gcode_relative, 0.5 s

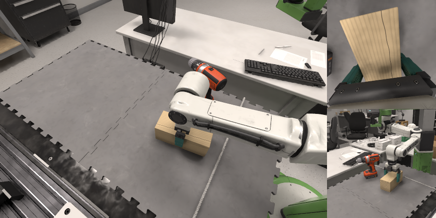R 310 509 55, 0 0 -100, -81 59 0, 94. Camera 49 649 574, 59 -14 -80, -24 -97 0

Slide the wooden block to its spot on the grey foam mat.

G91 G1 X-0.1 Y1.1 Z-11.6
